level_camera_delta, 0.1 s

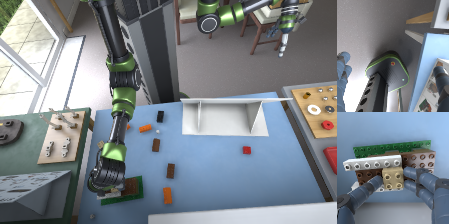R -300 760 108, 0 100 0, 99 0 16, 31, tips 0 -24 144, 12 25 146, -12 25 146. L 463 646 738, 0 100 0, 4 0 -100, 126, tips 0 75 145, 12 -74 147, -12 -74 147. Base. Camera 863, -9 86 51, 99 10 0

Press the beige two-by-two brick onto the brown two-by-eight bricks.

R500500500500500500502t500498500i500501500m500501500 L500500500
